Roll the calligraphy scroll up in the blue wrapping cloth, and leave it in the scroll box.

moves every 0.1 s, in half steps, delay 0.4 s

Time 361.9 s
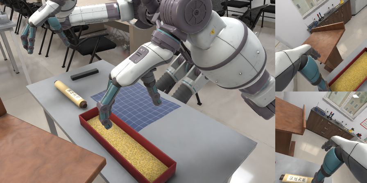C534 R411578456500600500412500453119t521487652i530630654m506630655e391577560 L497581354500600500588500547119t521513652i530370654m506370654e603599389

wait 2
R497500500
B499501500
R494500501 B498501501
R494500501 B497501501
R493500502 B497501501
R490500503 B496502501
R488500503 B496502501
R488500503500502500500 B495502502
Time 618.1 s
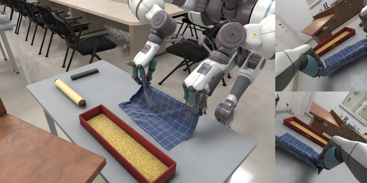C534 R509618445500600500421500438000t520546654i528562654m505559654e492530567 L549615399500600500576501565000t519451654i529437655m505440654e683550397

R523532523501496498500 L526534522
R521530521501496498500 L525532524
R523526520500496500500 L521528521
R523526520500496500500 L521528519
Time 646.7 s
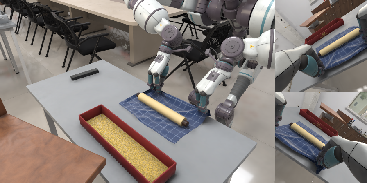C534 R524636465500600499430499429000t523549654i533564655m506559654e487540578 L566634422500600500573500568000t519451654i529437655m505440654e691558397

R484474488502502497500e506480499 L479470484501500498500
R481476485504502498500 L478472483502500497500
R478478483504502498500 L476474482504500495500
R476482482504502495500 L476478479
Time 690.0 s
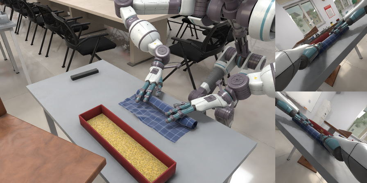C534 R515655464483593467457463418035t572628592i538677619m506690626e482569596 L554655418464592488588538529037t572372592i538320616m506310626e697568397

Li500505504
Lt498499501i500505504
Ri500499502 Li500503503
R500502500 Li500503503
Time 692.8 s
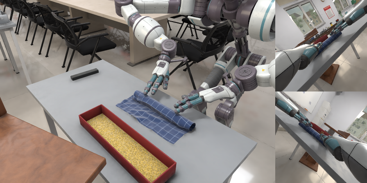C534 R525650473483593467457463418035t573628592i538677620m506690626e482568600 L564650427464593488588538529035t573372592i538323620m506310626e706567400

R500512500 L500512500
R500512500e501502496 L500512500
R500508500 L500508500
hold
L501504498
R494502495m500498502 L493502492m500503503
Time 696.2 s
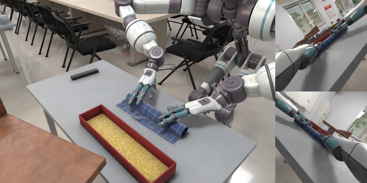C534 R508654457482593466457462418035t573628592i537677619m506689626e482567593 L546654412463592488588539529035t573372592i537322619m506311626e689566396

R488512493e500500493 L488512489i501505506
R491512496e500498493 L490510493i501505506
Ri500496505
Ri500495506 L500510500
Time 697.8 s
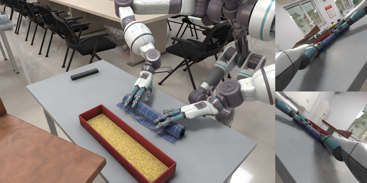C534 R503655454482592465457461419035t573628592i538678619m506689626e482568591 L542655408463592488587539529035t573372592i538322619m506311626e686566395

hold
Ri500495506
hold
Ri500495506 Li500505506
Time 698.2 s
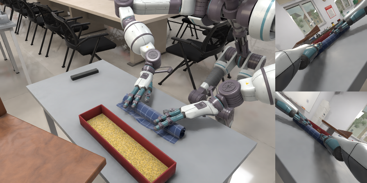C534 R503655454482592465457461419035t573628592i538676620m506689626e482568591 L542655408462592488587540529035t573372592i538323620m506311626e686567395

hold
R500512500i500495505 Li500504505
hold
hold
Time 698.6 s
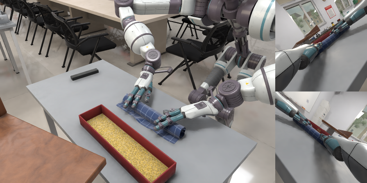C534 R503655454482592465457461419035t573628592i538677620m506689626e482568591 L542655408463592488587539529034t573372592i537324620m506311626e686566395

Ri500496505
hold
hold
hold
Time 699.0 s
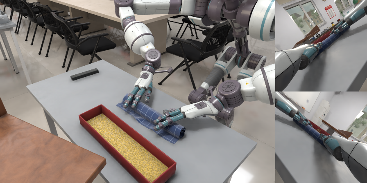C534 R504655454482592465457461419035t573628592i538676620m506689626e482568591 L542655408462592488587540529035t573372592i537323620m506311626e686566395

Li500505505
hold
hold
hold
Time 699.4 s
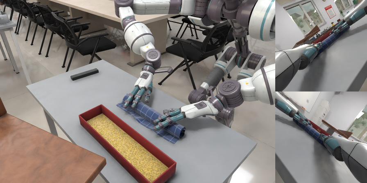C534 R504655454482592465457461419035t573628592i537677619m506689626e482568591 L542655408462592488587540529035t573372592i538323619m506311626e686567395

Ri500495505 Li500505505
hold
Li500503504
Ri500496505
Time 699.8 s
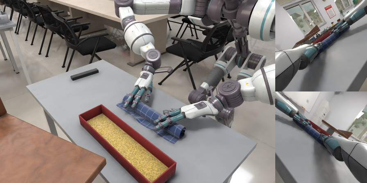C534 R504655454482592465457461419035t573628592i537677619m506689626e482568591 L542655408463592488587539529034t573372592i538324620m506311626e686566395

hold
hold
hold
hold
Li500505506
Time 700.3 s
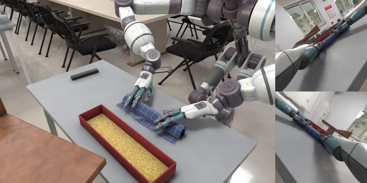C534 R504655454482592465457461419035t573628592i537677619m506689626e482568591 L542655408463592488587539529035t573372592i538323619m506311626e686566395

hold
hold
hold
hold
hold
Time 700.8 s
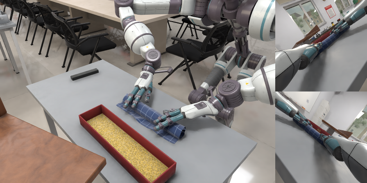C534 R504655454482592465457461419035t573628592i537677619m506689626e482568591 L542655408463592488587539529035t573372592i538323619m506311626e686566395

hold
Ri501496505
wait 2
Ri500496505
hold
Ri500496504
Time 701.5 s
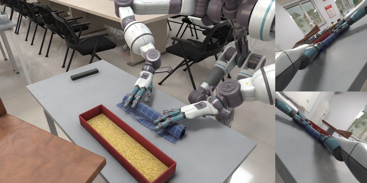C534 R504655454482592465457461419035t573628592i538678619m506689626e482568591 L542655408463592488587539529035t573372592i538323619m506311626e686566395

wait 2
Ri500495506
R500506500 L501508498
R498500499i500494506 L500502497
R497494498 L500494497i500504505
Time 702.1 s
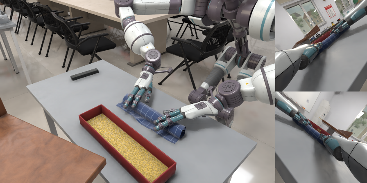C534 R503655454482592465457461419035t573628592i538678619m506689626e482568591 L542655408463592488587539529035t573372592i538323620m506311626e686566395

R497488498 L500488497
R498482499i500499502 L501482498i499503503
R502478501i500502498 L503478502i499501500
R508476506i500504496e501478506 L508474506i500497496
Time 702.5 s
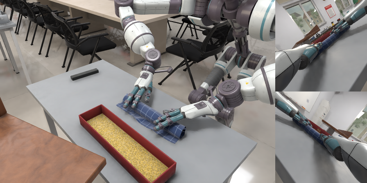C534 R503654454483592466457462418033t573628592i538674623m506689626e482567591 L542655408463592488588539529034t573372592i538325622m506311626e686565395

R513476512i500504496e501478508 L513478512i500496495
R518478516e500484513 L518480516i500497496
R519486517i500501499e501492508 L521486519i500498498
R522492517e500496510 L523490520
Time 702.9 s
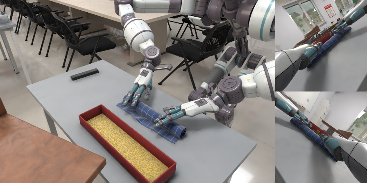C534 R503651454483593467457463418033t573628592i538674623m506689626e482565591 L543651408464593488588538529033t573372592i537327624m506311626e686563396

R525500517e500502507 L521496519
R525506517e498506509 L520502520
R522508517e498506509 L521506519
R519508517e500506507 L521508516
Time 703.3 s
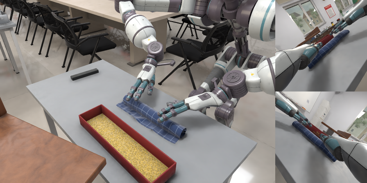C534 R508647458483593467457463418035t573628592i538677620m506689626e482561594 L547647412464593488588538529035t573372592i537322619m506311626e692561397

R516510515e499508504 L518510513
R513512510e499508502 L513512512
R510514507 L511514508
R506510505 L506512505
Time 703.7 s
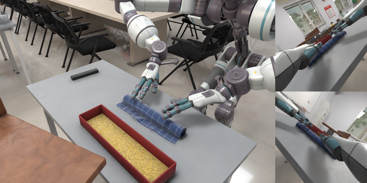C534 R513648462483593467457463418035t573628592i538677620m506689626e482563596 L552648416464593488588538529035t573372592i537322619m506311626e695562397

L503508502
hold
hold
R502506501 L502506501
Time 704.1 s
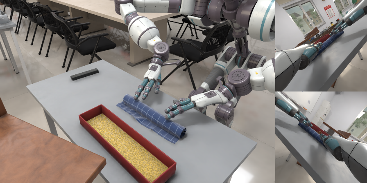C534 R515650463483593467457463418035t573628592i538677620m506689626e482565596 L554650418464593488588538529035t573372592i537322619m506311626e697564397

R502512504 L503512502
R502514504 L502512501
R502510501 L500508500
Rm500498502 L500506500
R498504499m501497503
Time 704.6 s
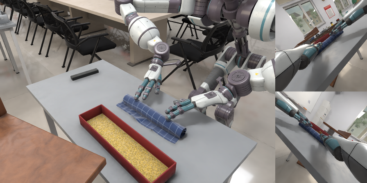C534 R515651464483593467457463418035t573628592i538677620m506690626e482566596 L554651418464593488588538529035t573372592i537322619m506310626e697565397

R494504495m501497504 L494504495m501503503
R488504489m501496505 L487504490m501503504
R485504486e500492490 L485504486m501503504
R484504485m500495506e500490490 L485504486m501504505
